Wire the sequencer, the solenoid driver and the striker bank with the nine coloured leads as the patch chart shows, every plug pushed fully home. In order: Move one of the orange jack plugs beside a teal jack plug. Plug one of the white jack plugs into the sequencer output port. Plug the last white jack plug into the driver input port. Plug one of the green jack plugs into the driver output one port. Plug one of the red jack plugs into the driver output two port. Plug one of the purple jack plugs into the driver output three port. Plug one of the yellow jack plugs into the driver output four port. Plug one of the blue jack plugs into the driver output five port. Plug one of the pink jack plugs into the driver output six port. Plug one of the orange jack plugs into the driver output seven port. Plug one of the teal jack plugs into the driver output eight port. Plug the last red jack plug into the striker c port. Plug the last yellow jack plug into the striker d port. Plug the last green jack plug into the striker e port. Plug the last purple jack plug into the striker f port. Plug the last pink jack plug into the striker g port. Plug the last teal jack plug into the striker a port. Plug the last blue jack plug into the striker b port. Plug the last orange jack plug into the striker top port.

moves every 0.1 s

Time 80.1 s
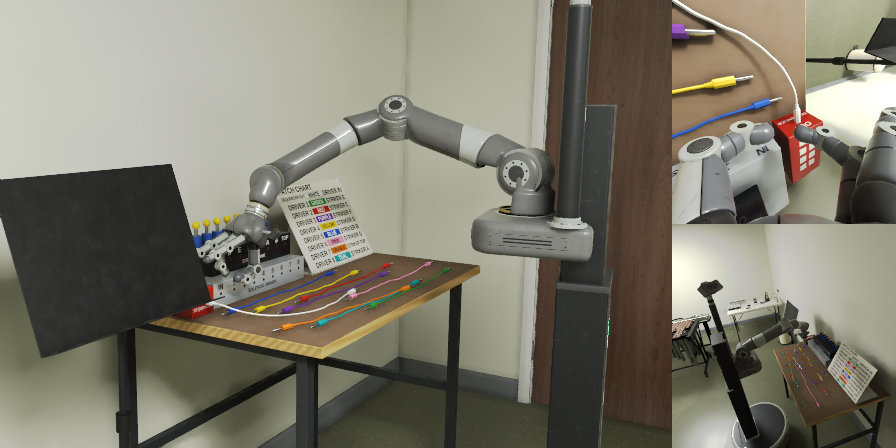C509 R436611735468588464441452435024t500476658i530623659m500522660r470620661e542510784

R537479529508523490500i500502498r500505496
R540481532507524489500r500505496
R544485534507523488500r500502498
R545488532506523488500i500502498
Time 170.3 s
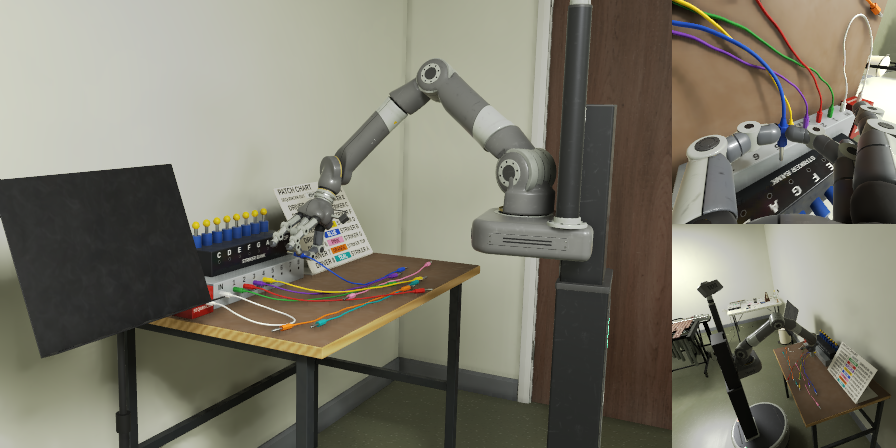C509 R476612790466584458454446430005t500483657i530598676m500512660r470595676e572484798

R489546492492489499500e468547512
R486535499496494499500e476539508
R487522504498498500500
R489511506
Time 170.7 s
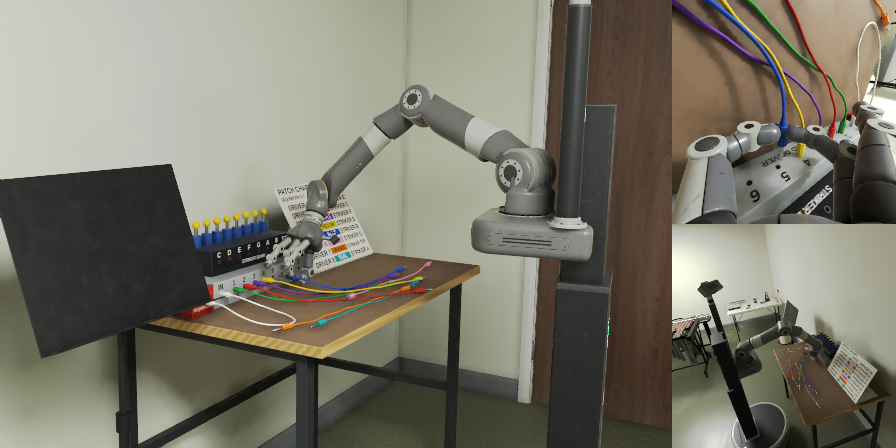C509 R470625789471581449460441430005t500483657i530598676m500512660r470595676e561502802

R493504504
hold
hold
hold
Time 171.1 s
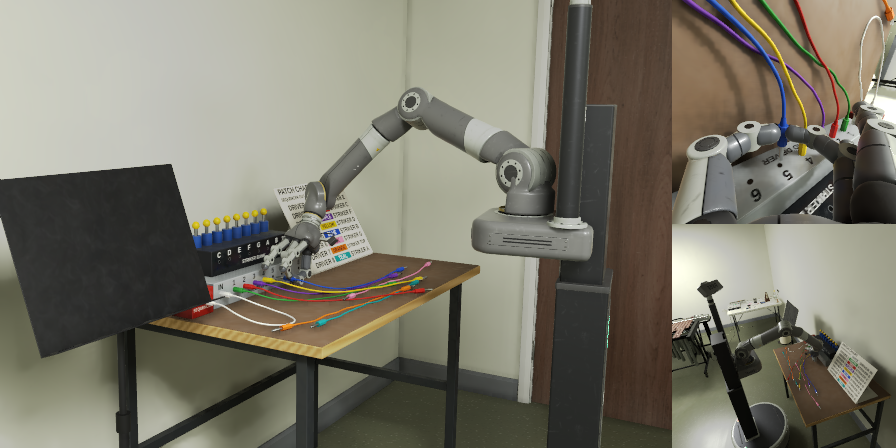C509 R469626790471581450459442430005t500483657i530598676m500512660r470595676e560504802

R498500502
R495500504
R493500504
R492500504
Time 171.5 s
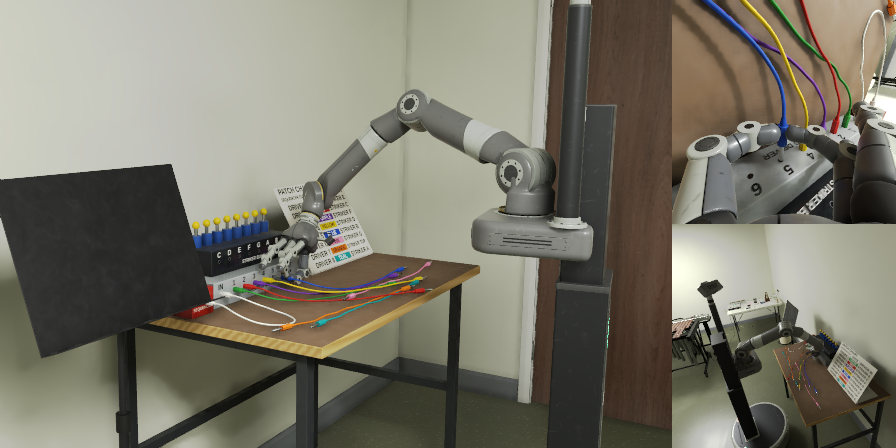C509 R467626791470581450459442430005t500483657i530598676m500512660r470595676e559505802

R491500506
R490500507
R490500507
R489500508
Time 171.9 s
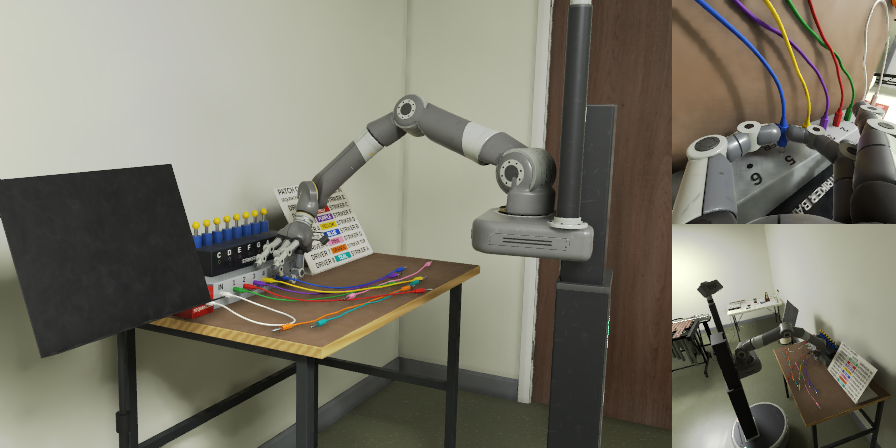C509 R463626794471581449459442430005t500483657i530598676m500512660r470595676e556509801

R489500507
R488499508
R489499507
R491499506
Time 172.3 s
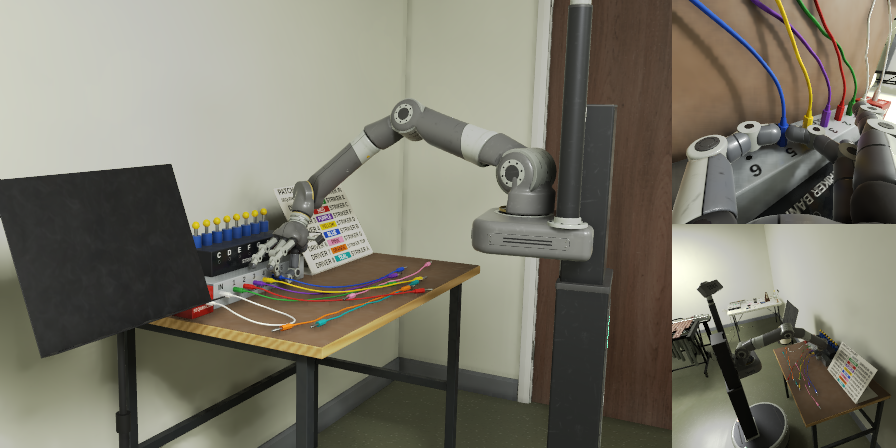C509 R460626795471581449459442430005t500484657i530598676m500512660r470595676e554512801

R493499505
hold
hold
R498499502t500508496m500485492
R501498500t500500501m500499500
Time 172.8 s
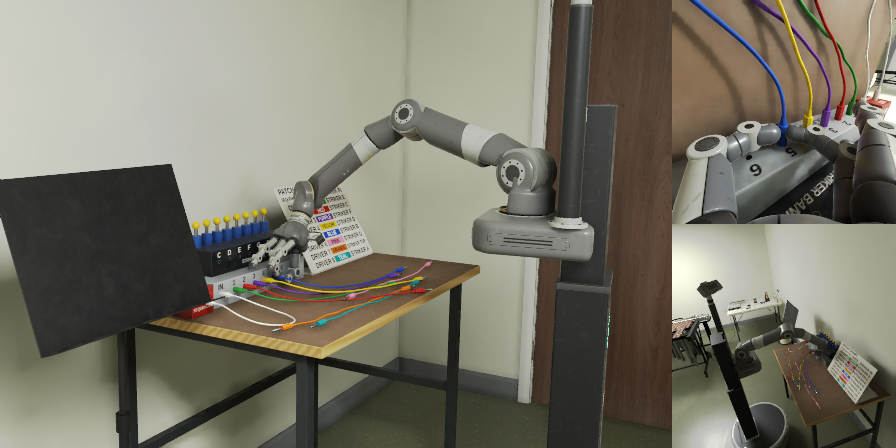C509 R460626795470581450459442430005t500484657i530598676m500512660r470595676e555511801

R502498499t500498500m500501500
Rt500497499m500502499
Rt500496499m500503499
R501499501t500492501i500508496m500510500r500508496
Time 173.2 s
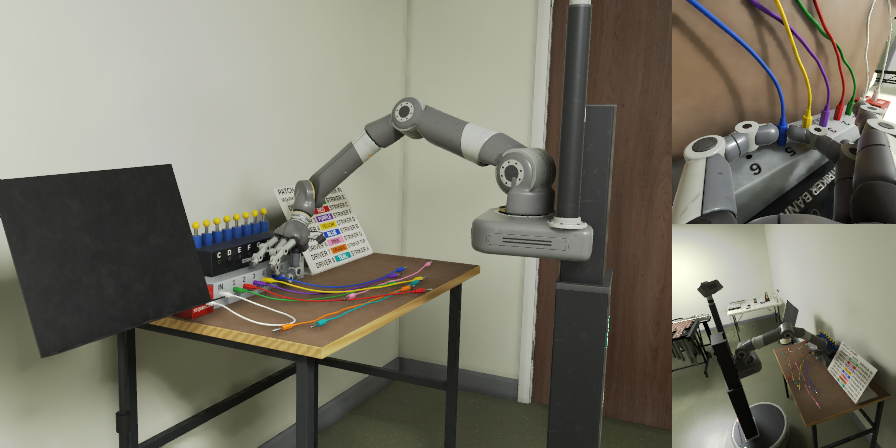C509 R461625795470581450459442430010t500481657i530598676m500514660r470595676e555510801

R504493504t500494500i500516491m500509500r500516491
R509485508500501500500t500496501i500520487r500517490
R524476507500505500500t500499500i500515489m500502500r500516490
R540471505499510501500i500509492r500512491
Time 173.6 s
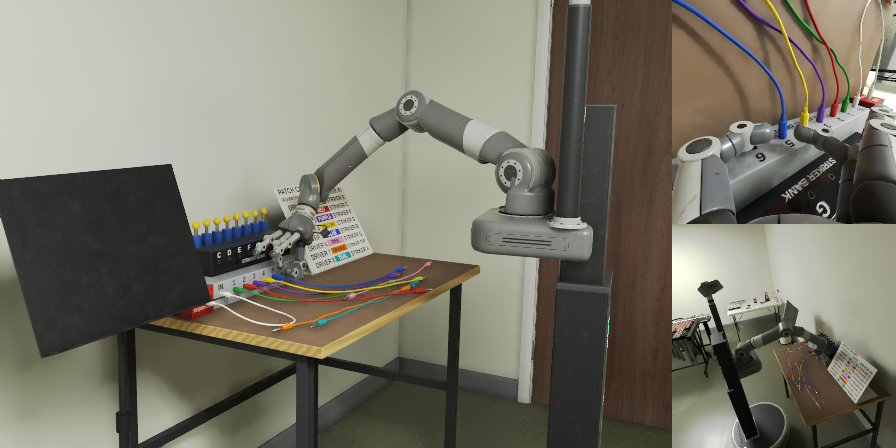C509 R466620797469581451457442431024t500475658i530615665m500522660r470613666e560503802

R546470504499516502500i500509492r500510492
R546472503499521502500i500508493r500508494e548448495
R546472503499523502500
R548470504499524502500i500506494
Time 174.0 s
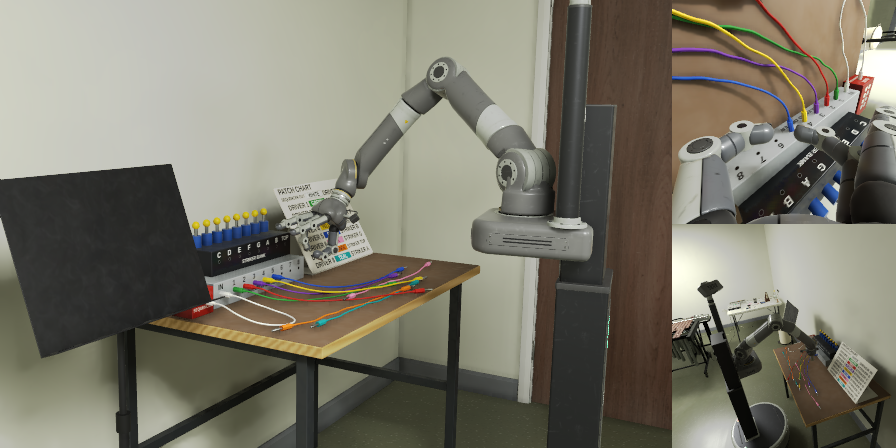C509 R485606799452579462441439447024t500475657i530619662m500522660r470625657e582480801

R550469506499524502500i500503497
R548469507499523502500i500503497
R546469508499521502500i500503497
R545469510500521502500i500503497
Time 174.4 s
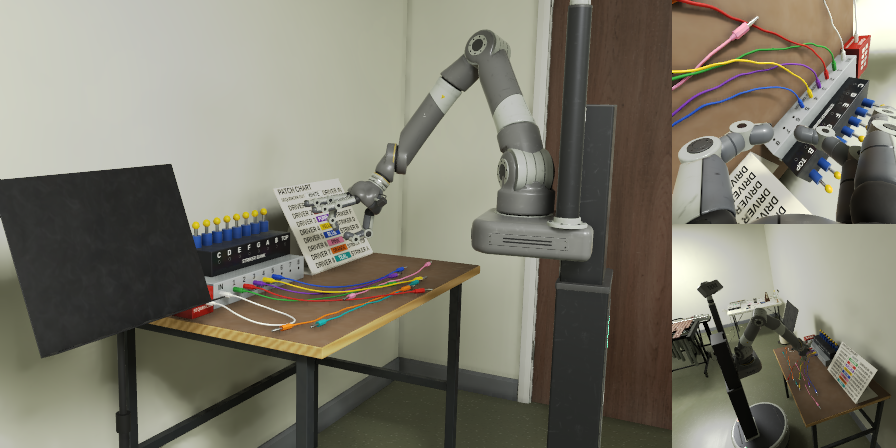C509 R507592803439577482428437472024t500475657i530618663m500522660r470624657e607463792

R544470512500521501500i500503497
R541472514500520500500
R538472516500520499500i500505496
R539472521500522495500e500477432
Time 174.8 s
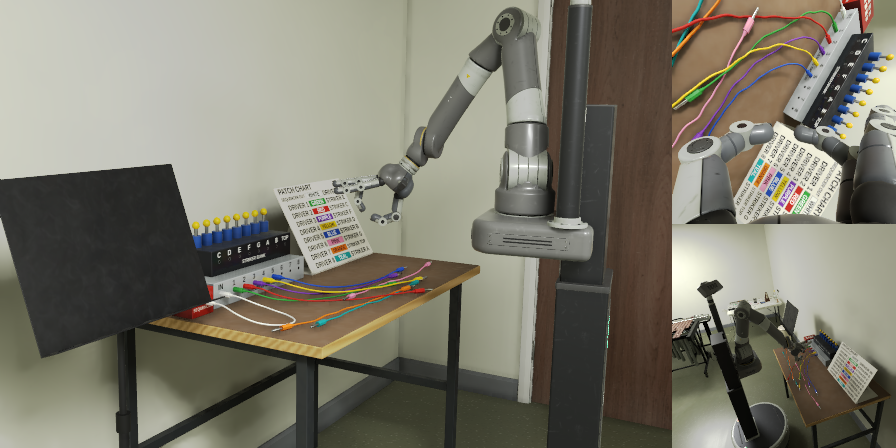C509 R526580810437577503423437496024t500475657i530616664m500522660r470624657e619450768

R540473524499522492500i500505496e493484434
R536478526498520490500i500505496
R532482528498518490500i500504496
R529485530497514490500
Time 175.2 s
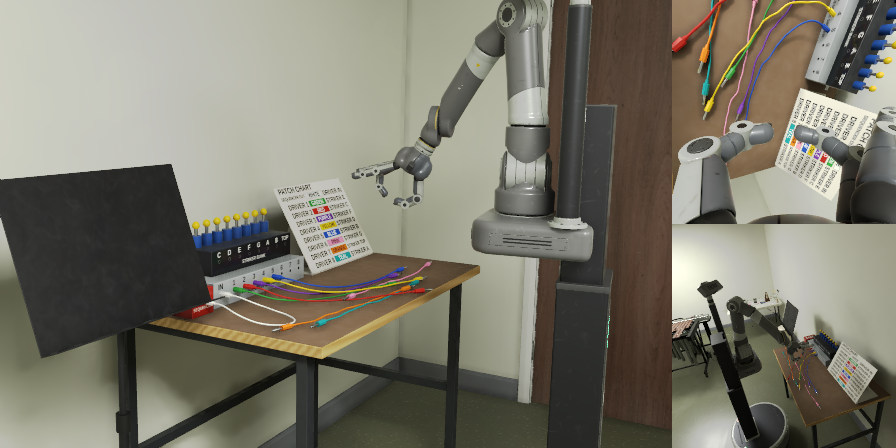C509 R543570822451585520418448523024t500475657i530622660m500522660r470624657e616445745

R528488531496510490500i500504496
R528492534496506489500
R529497541495503488500
R531504548494501487500
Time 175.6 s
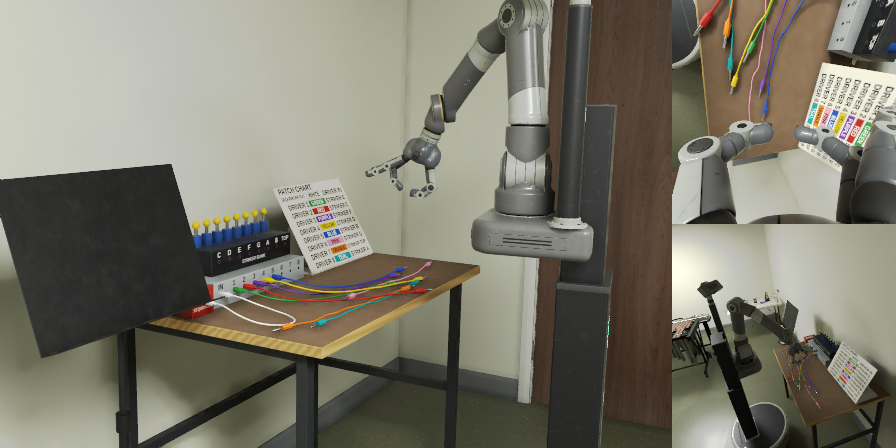C509 R556567836467593519414462535024t500475657i530621660m500522660r470624657e618446753

R531513551493500486500
R528520551493499486500i500505496
R524527549494499487500
R522534547495500489500i500503497
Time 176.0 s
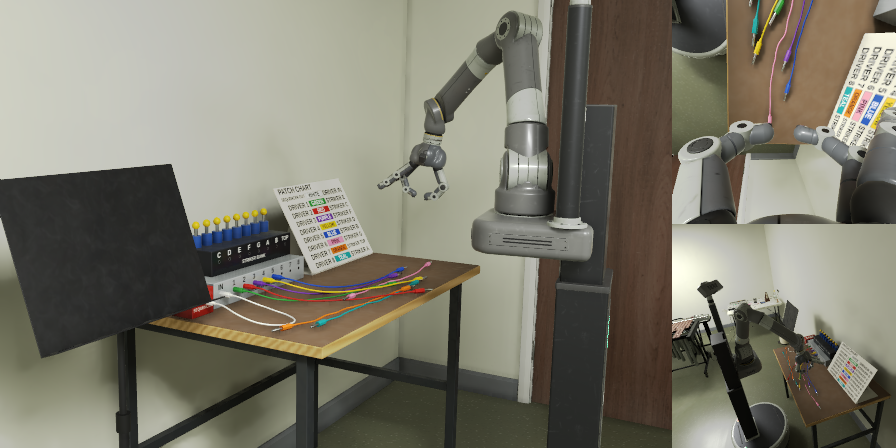C509 R569575857485599508409483537024t500475657i530624657m500522660r470624657e621455779

R519540543496500492500
R517545539
R514550534500500498500
R511553529500500498500
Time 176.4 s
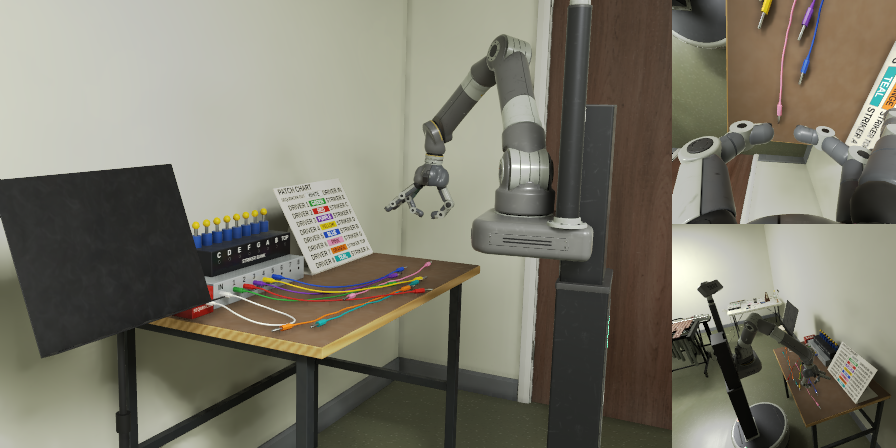C509 R576594874492600503408491538024t500475657i530625657m500522660r470624657e620469801

R508554523
R506553516
R503543509
R501531505501499499500
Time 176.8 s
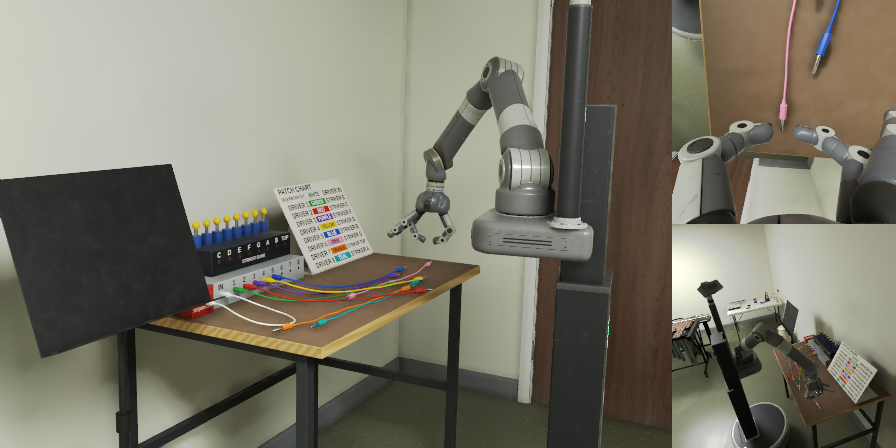C509 R579616881493600502408492538024t500475657i530625657m500522660r470624657e619482813

R500517502
hold
R500501500
R500500500500500500500
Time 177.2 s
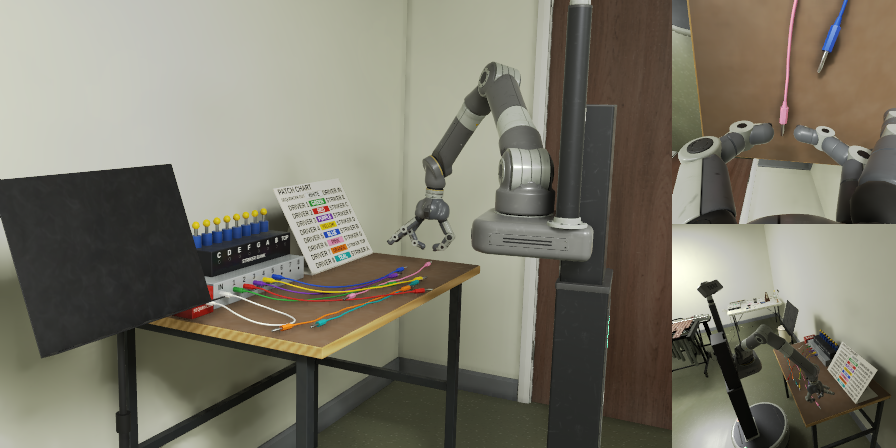C509 R579620882493600503407493537024t500475657i530625657m500522660r470624657e618485815

hold
hold
R499508499500501500500
R498517499500502500500
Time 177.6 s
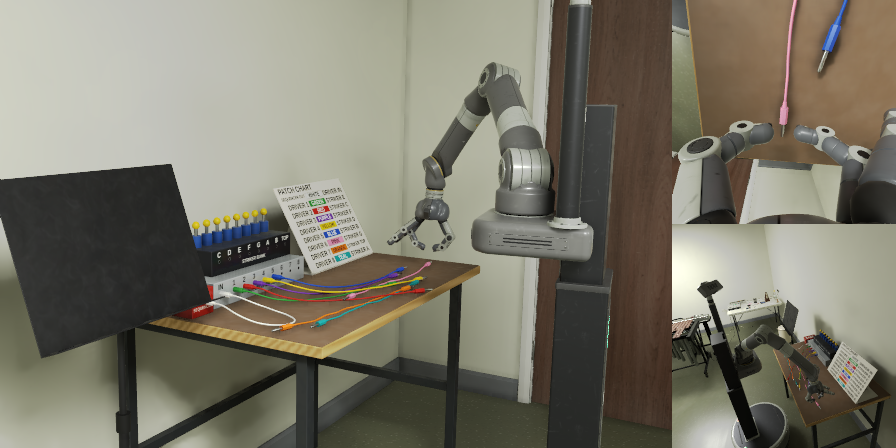C509 R579621881493600502408493538024t500475657i530625657m500522660r470624657e618485816

R498523499500502500500
R499523499500502500500
R500519500
R500515500t500504500m500496500
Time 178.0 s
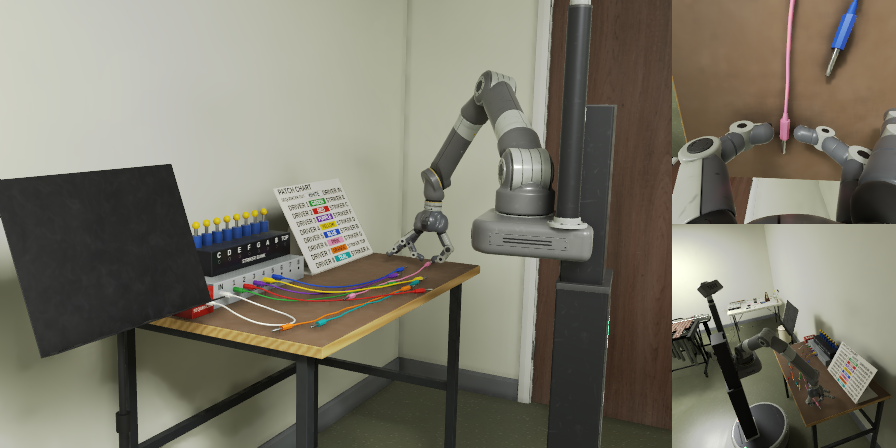C509 R578631881493600502409493541024t500475657i530625657m500522660r470624657e616491819

R499511500501500500500t500505500m500495500
R500508499m500495500
Rt500504500m500495500
Rm500495500
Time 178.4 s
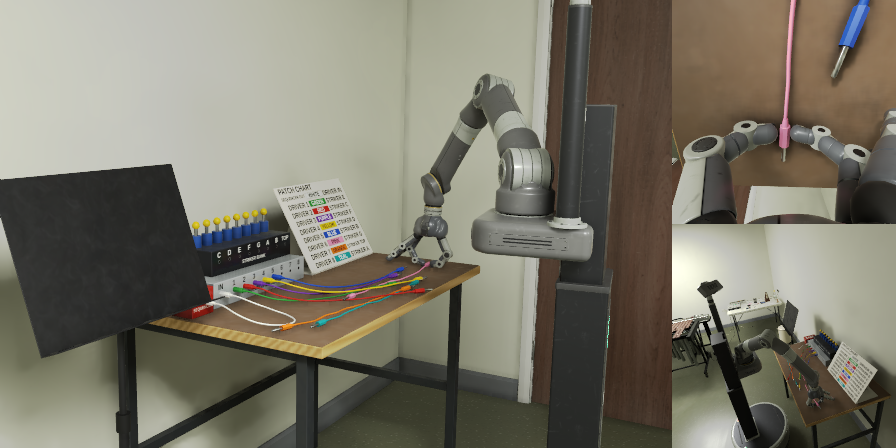C509 R578634881494600503409493540014t500480657i530625657m500517660r470624657e615493820

Rt500502501m500495500
Rt500503501m500495500
Rt500501499i500499501m500495497
R499500500t500507496i500494505m500485491r500497503
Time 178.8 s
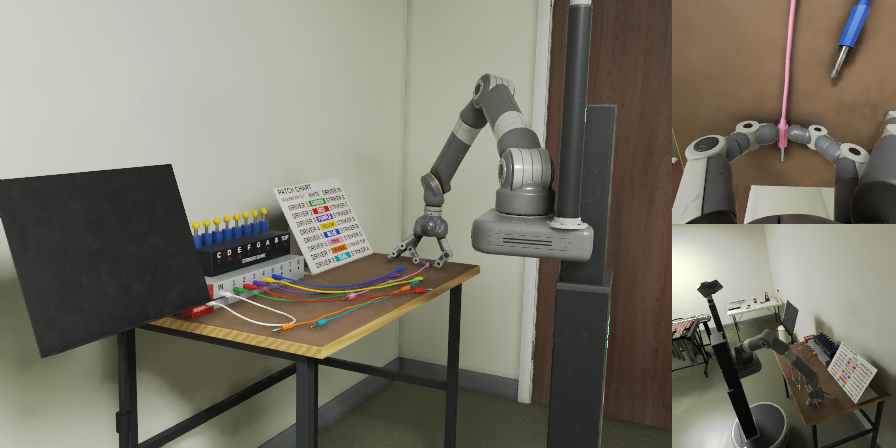C509 R578634881494600503409493540008t500482657i530625657m500513660r470624657e615493820

R499491500t500513491i500493506m500476483r500493506
R500479500t500515490i500493506m500475482r500491508
R501472500t500517490i500492506m500475483r500492506
R500474499t500516491i500492506r500492506
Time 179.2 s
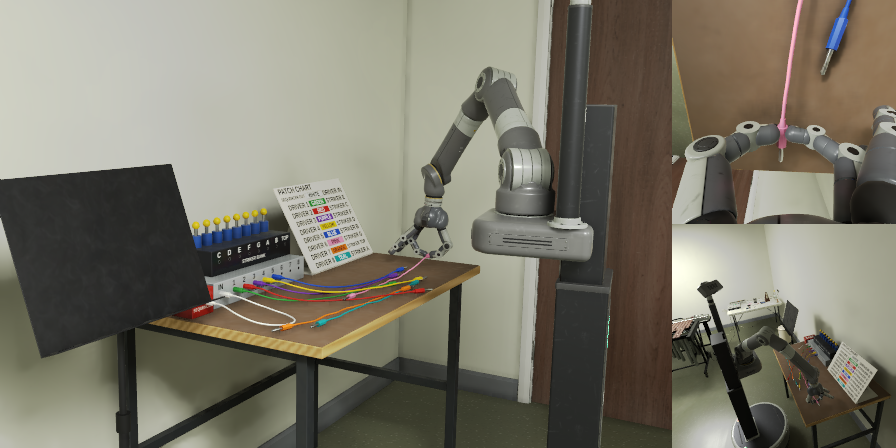C509 R578625881493600503409493540005t500483656i530615665m500511659r470613667e616488817

R500484500i500492506r500494505
Ri500492505
Rt500516491i500492505r500499500
R500500500i500492505r500498501
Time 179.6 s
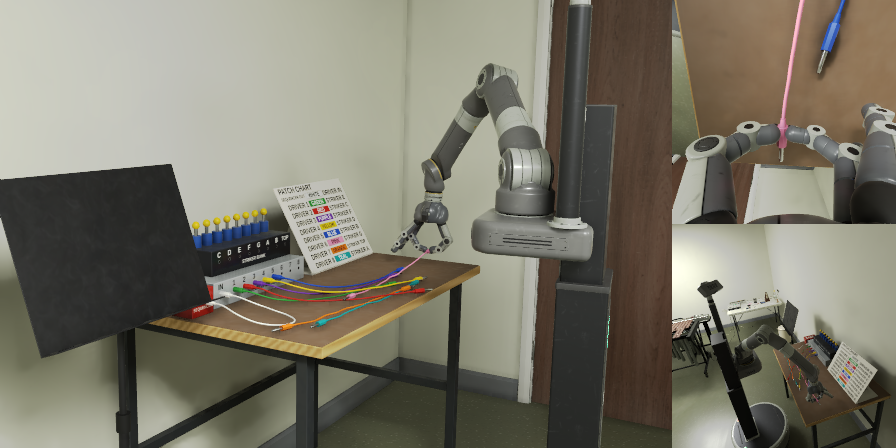C509 R578623881493600503409493540005t500484656i530606671m500512659r470608670e616486816

Ri500492504m500474483r500495503
Ri500494503r500494503
R500498500
R500485501i500496502r500496502
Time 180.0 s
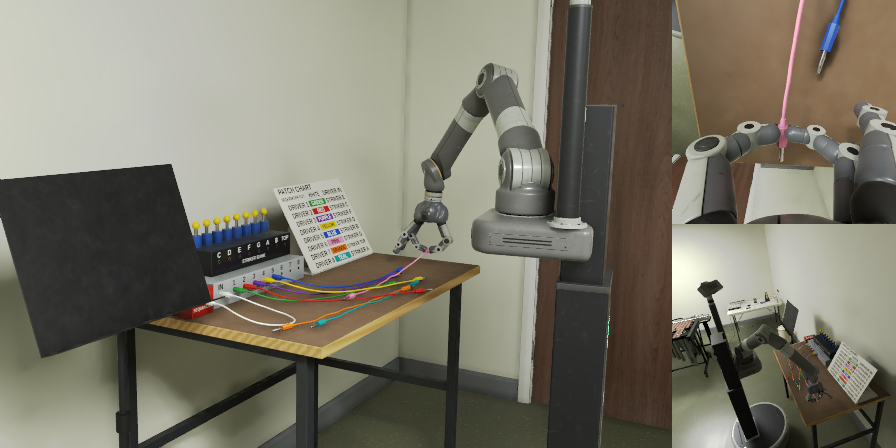C509 R578622881494600503409493540005t500484656i530599674m500512659r470602673e616485816

R501469503i500496502r500495502
R502454506
R502444509
R501440511i500499500r500497501
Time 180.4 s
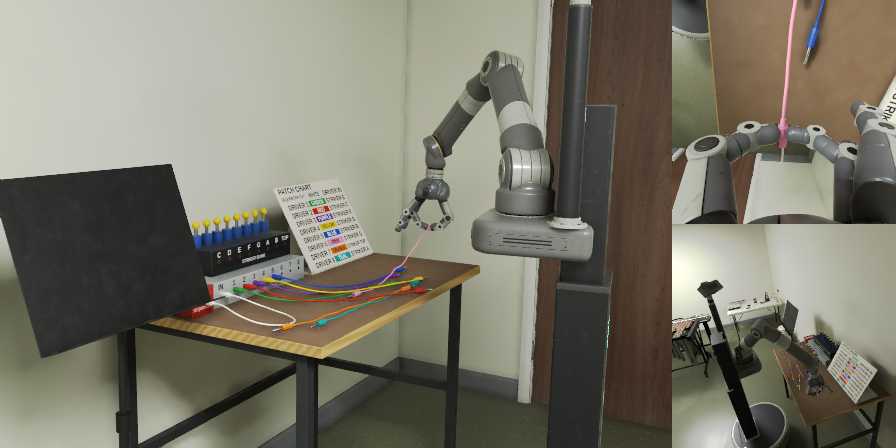C509 R579600884493600504409492540005t500484656i530596676m500512659r470597675e618477809

R501440512501499500500
R501441513504496499500e505481481
R501440513506494499500
R501440512507493499500
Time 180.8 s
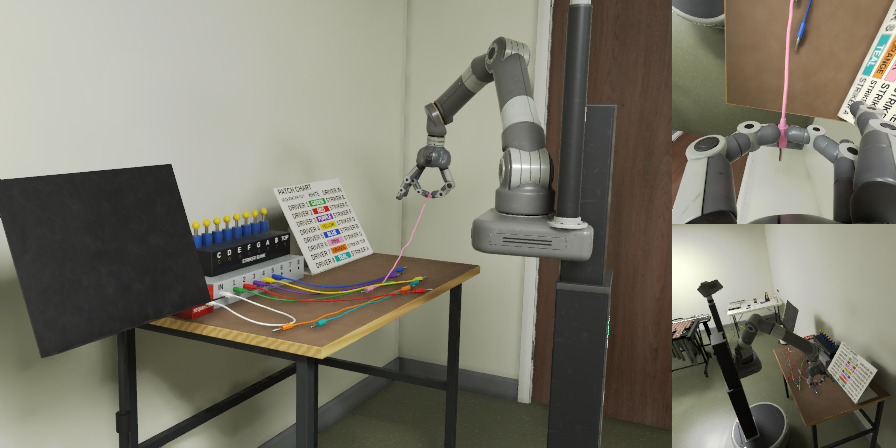C509 R580574890494599511406490534005t500484656i530595676m500512659r470595676e620468800

R501442512508493499500
R501442513509492500500
R502441514510492500500
R502442513510492500500
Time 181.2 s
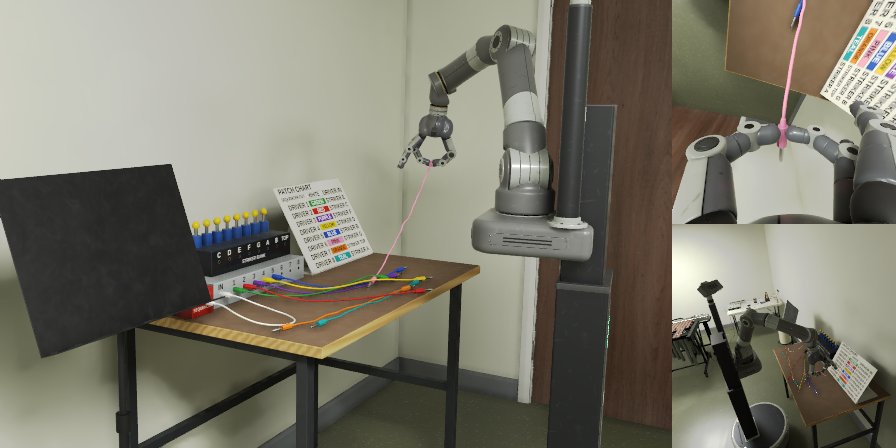C509 R580548896492597524403487520005t500484656i530595676m500512659r470595676e621461790

R501444513510492500500
R501447513509492501500
R502451512509492502500
R502455512510492502500
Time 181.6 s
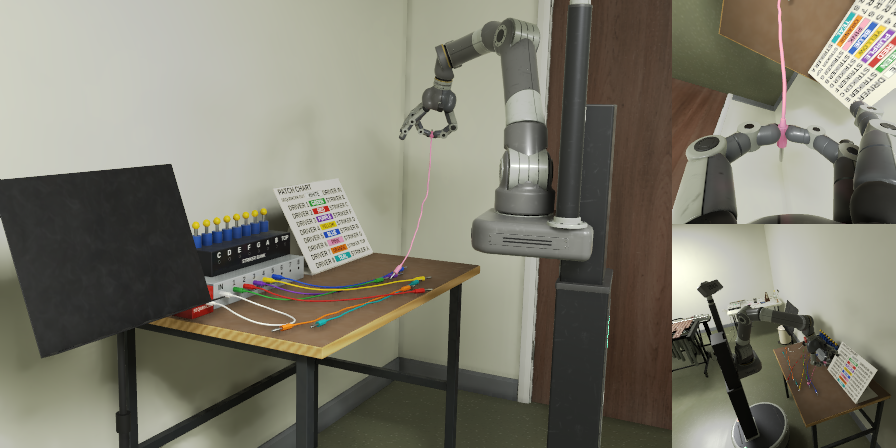C509 R581525902486592536402483506005t500484656i530595676m500512659r470595676e622457784

R503459512511492502500e509495490
R503463513509493503500
R506468515507495503500
R506477516504497501500
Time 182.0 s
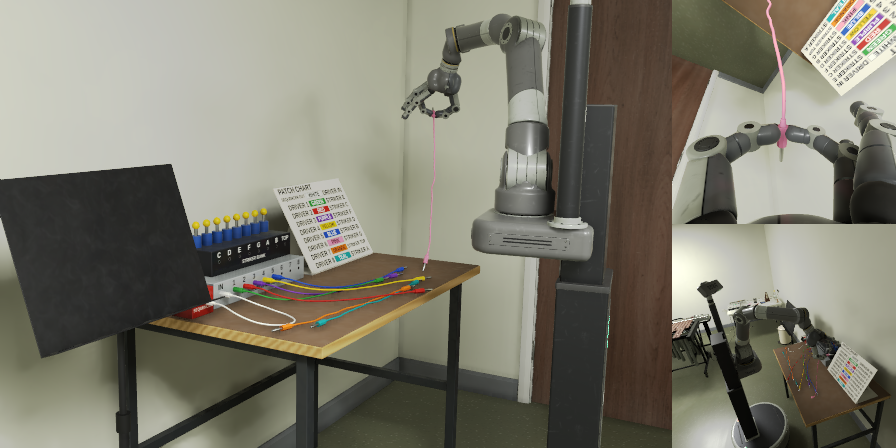C509 R583509908479586546402480494005t500484656i530595676m500512659r470595676e625456782

R505485514502499500500
R495493500
R483499483
R475502474
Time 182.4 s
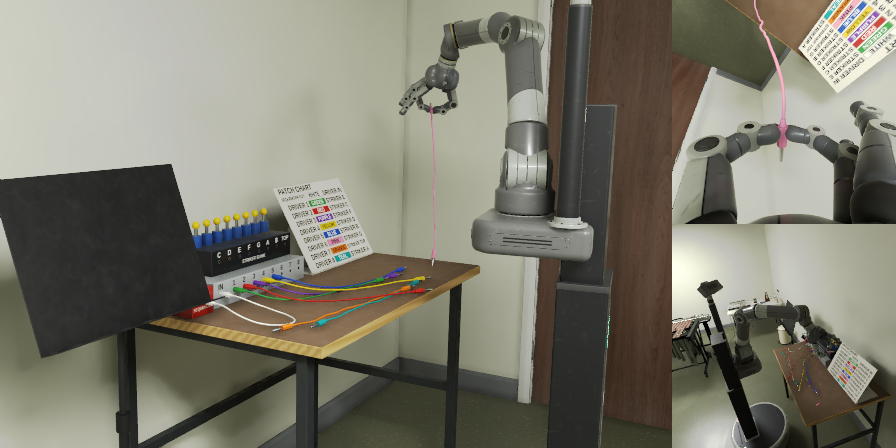C509 R579507906479586547402480493005t500484656i530595676m500512659r470595676e624455781

R474504473
R476506475
R476507475
R474507474
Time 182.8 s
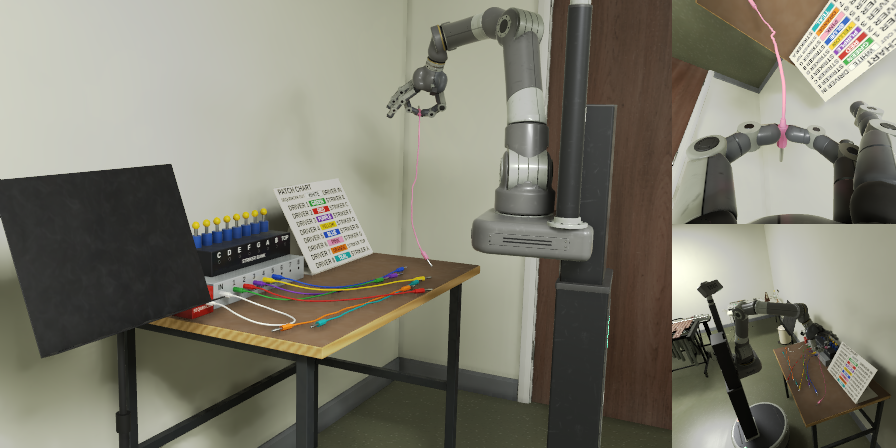C509 R567510895479586547402480493005t500484656i530595676m500512659r470595676e621451772

R474508475
R474510476499499501500
R474511476
R473512475499498500500
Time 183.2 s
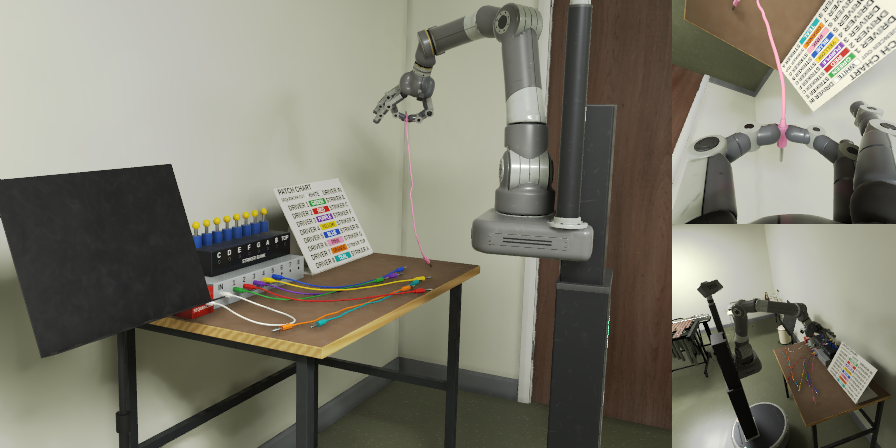C509 R556514884478586546402479493005t500484656i530595676m500512659r470595676e618449765

R471513474498497500500
R471515474498497501500
R471516473498496502500
R470518472497495502500
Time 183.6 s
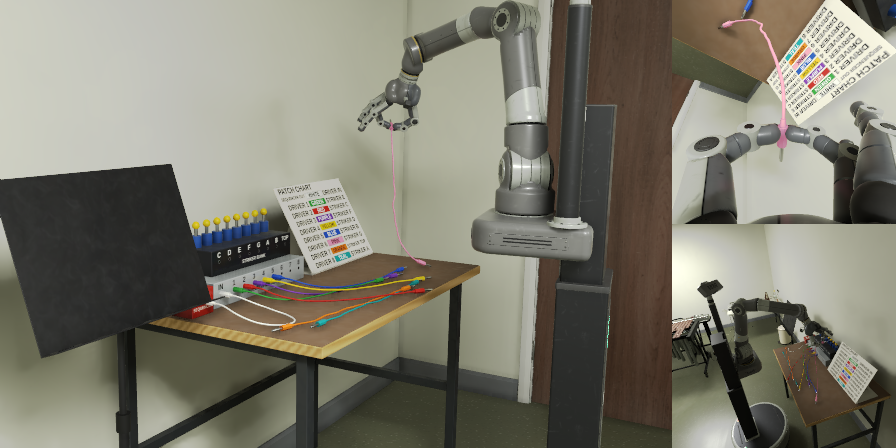C509 R543521872474587543403478488005t500484656i530595676m500512659r470595676e616448762

R470520472497494502500
R468522472496493502500
R467524470496492503500e500502505
R467527469496491503500
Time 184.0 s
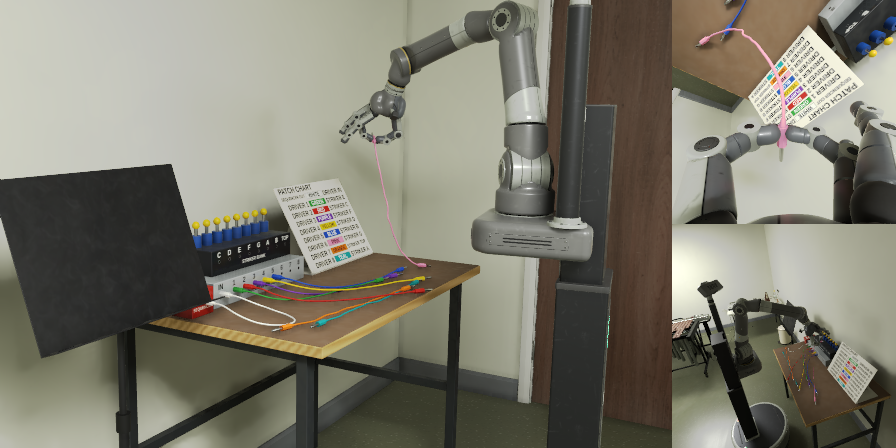C509 R528532859467588535406474479005t500484656i530595676m500512659r470595676e615448762

R467529468495491502500
R465531467495491502500
R465534467495491503500
R466537466495490503500
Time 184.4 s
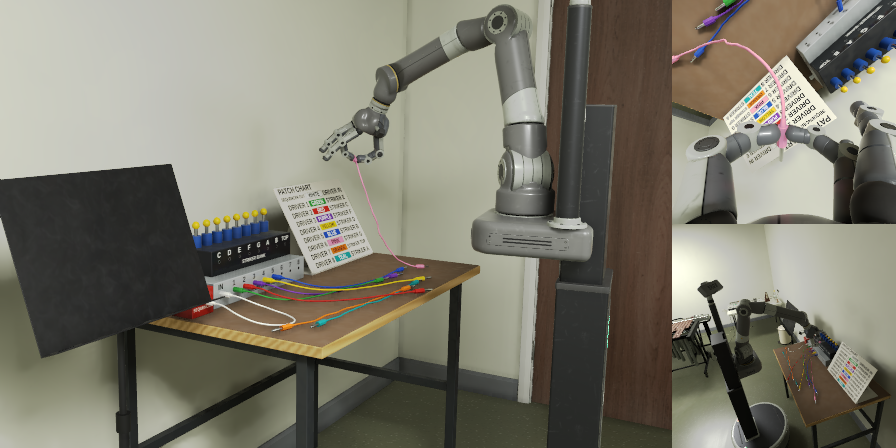C509 R513546844461589523411469468005t500484656i530595676m500512659r470595676e612450767

R468538466494489502500
R470539467494489502500
R471540468494489503500
R473542467494489503500
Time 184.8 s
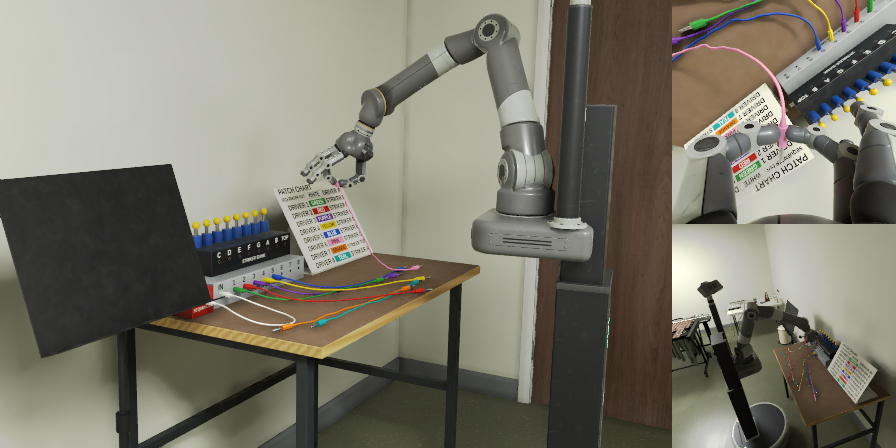C509 R499564828455589508418463457005t500484656i530595676m500512659r470595676e607455779

R475543468494488502500
R477545469493487502500
R479546470493487502500
R482547471493486501500
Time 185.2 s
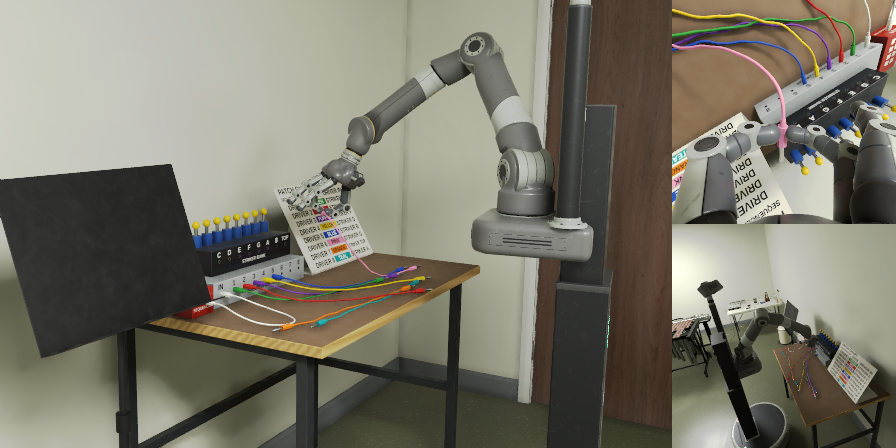C509 R489584814454588490428457445005t500484656i530595676m500512659r470595676e601466794

R483548471492484501500
R485551472491482501500
R487552475490481500500
R489553479489479499500e473560532
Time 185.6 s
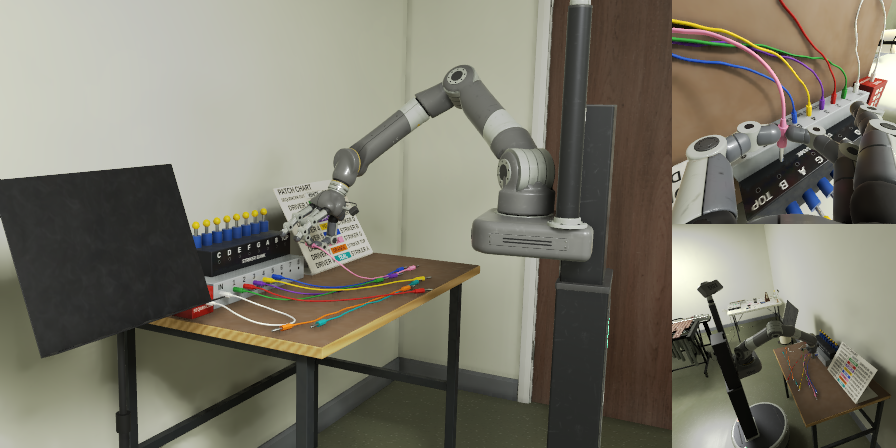C509 R483607802461585465446448434005t500484656i530595676m500512659r470595676e592488812

R489552483489478499500e463557519
R487544491492484499500e465548509
R485533499496492500500
R487519504499497500500
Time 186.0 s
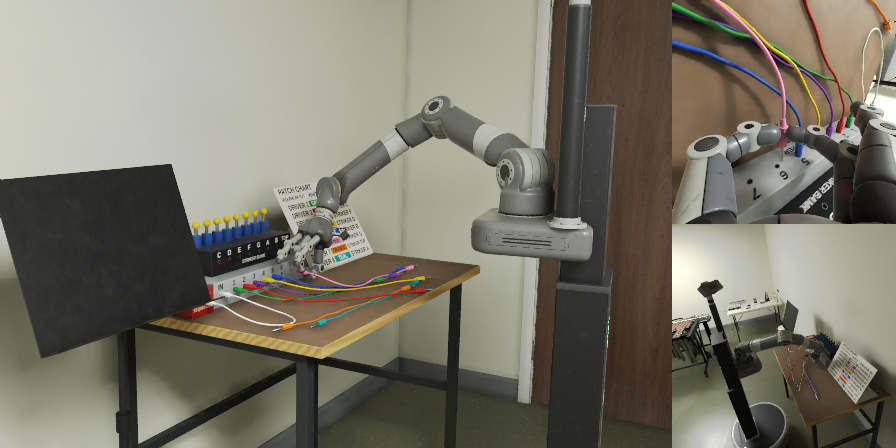C509 R477624798471581449459441430005t500484656i530595676m500512659r470595676e578510818

R489509505
R494504504
hold
hold
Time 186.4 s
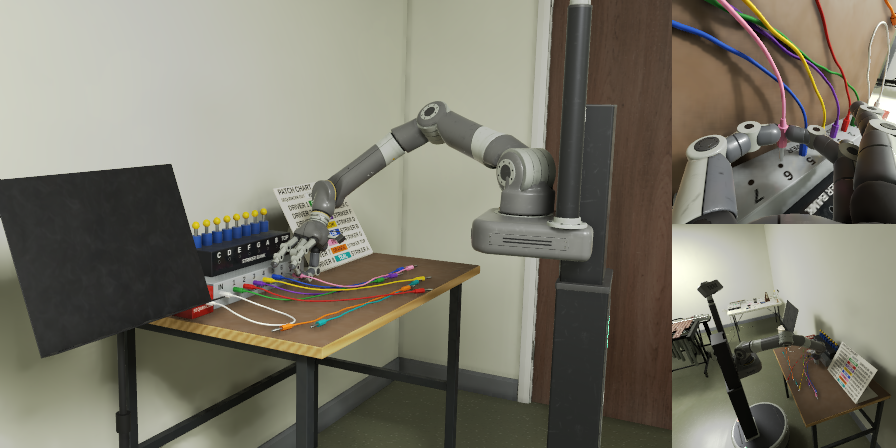C509 R475626800471581449459442430005t500484656i530595676m500512659r470595676e575514818

R500499500
hold
hold
R498500501
R495500502
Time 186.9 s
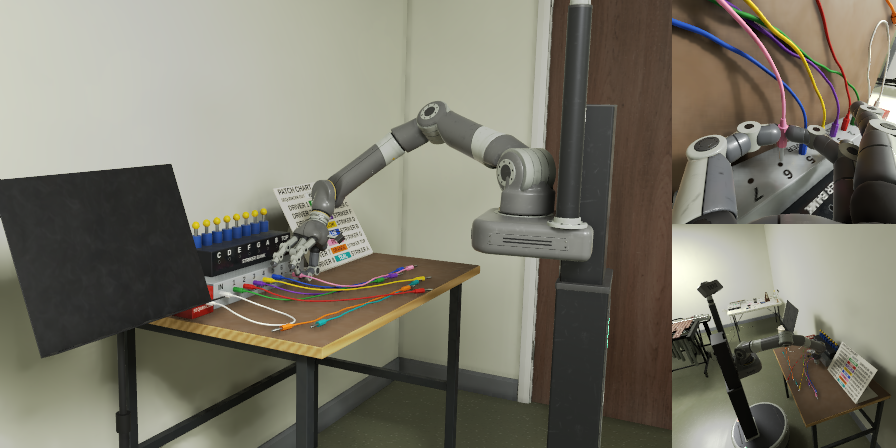C509 R474626800471581450459442430005t500484656i530595676m500512659r470595676e575514818

R493501503
R492501504
R491500506
R490499506
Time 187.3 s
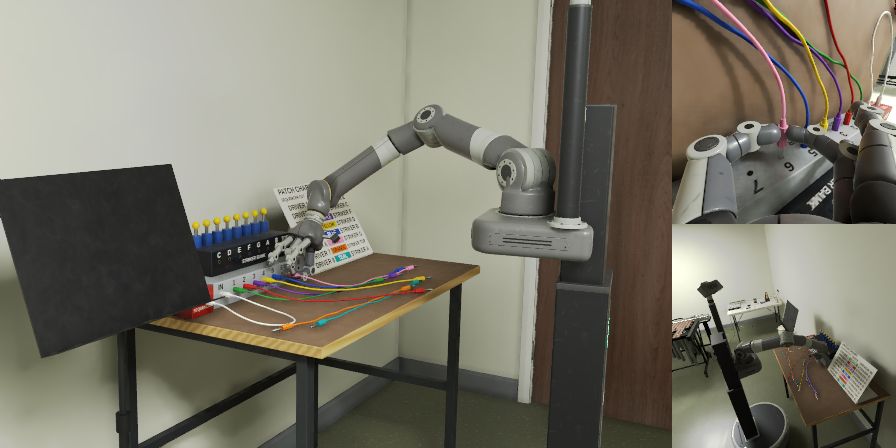C509 R471626802471581450459442430005t500484656i530595676m500512659r470595676e572516817

R489499506
R489500507
R488500507
R488499507501500501500
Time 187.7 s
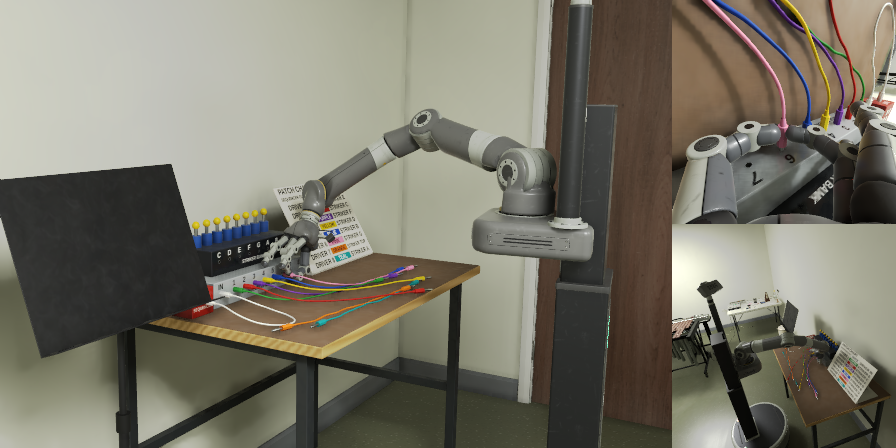C509 R467626804471581449459442430005t500484657i530595676m500512659r470595676e569519816

R488499508
R491499506
hold
hold
R494499504
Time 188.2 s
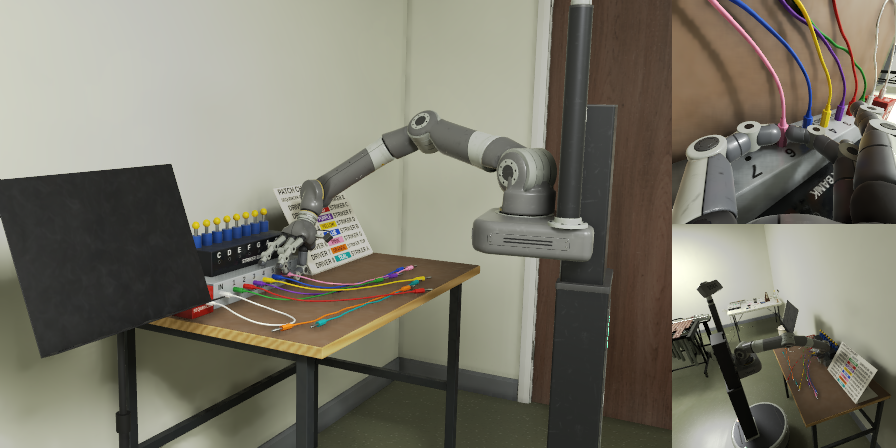C509 R466626805471581450459442430005t500484657i530595676m500512659r470595676e568521815

hold
hold
R498499502t500508496m500486492
R501498500t500500501m500499500
R501498500t500499500m500501500
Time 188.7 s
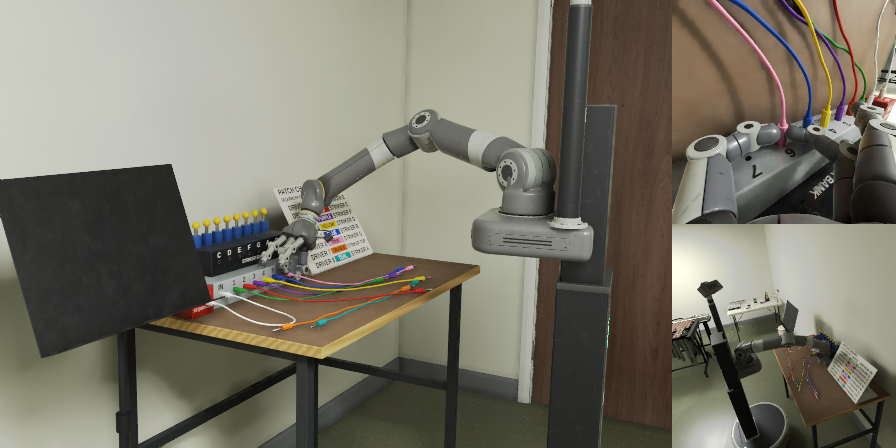C509 R466626805470581450459442430006t500483657i530595676m500512660r470595676e569520816

Rt500497499m500502499
Rt500497499m500503499
R501499500t500492500i500509496m500509499r500508496
R504493503t500492500i500519490r500519490
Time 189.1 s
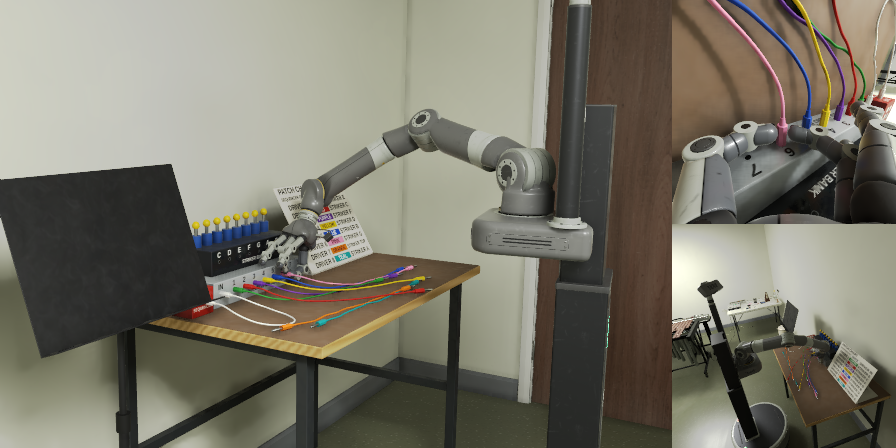C509 R466626805470581450459442430014t500479657i530596675m500516660r470596675e569519816

R506486505t500496501i500520488r500520488
R508482494501498499500i500518487m500502501r500518488
R509483477502495498500i500511491r500513490
R507483460505488498500i500509493r500509493
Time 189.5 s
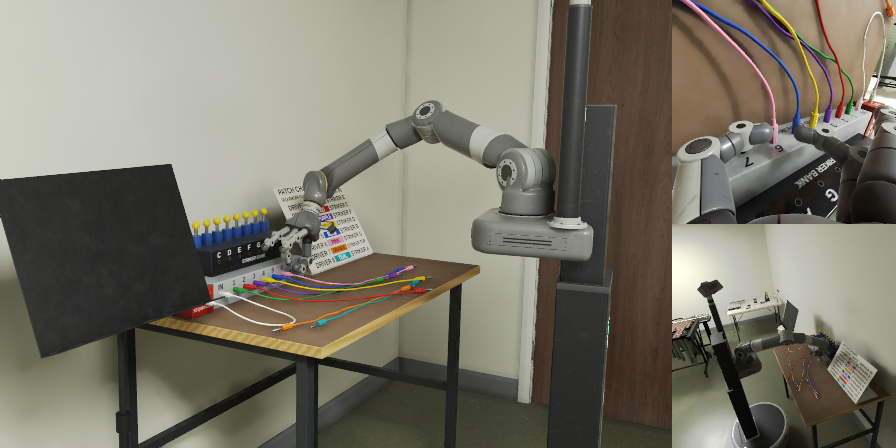C509 R469619801473582450461443427025t500475658i530619661m500522660r470619661e571512815

R504483448508481497500i500505496r500505496
R501486443509478496500
R500490441509478497500r500501499
R500493441509478498500i500502498
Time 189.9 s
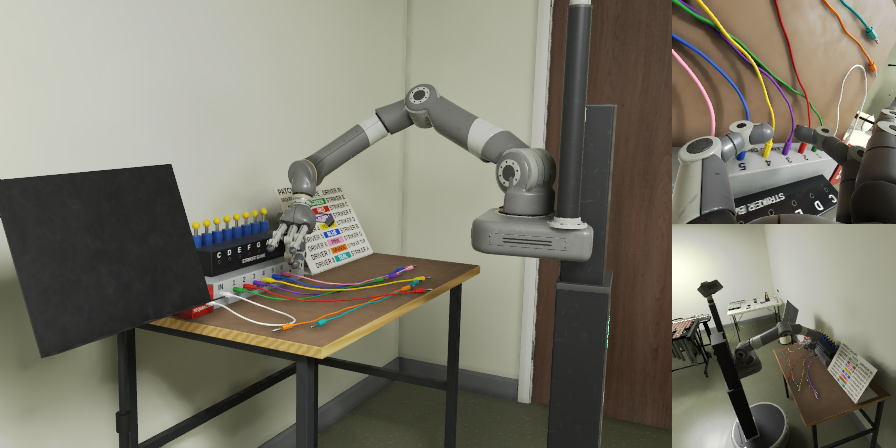C509 R471613778490589456484455412024t500475658i530622659m500522660r470624657e563501803

R500495440509479498500
R499498440509479499500
R499501440508479500500
R500502441508480501500
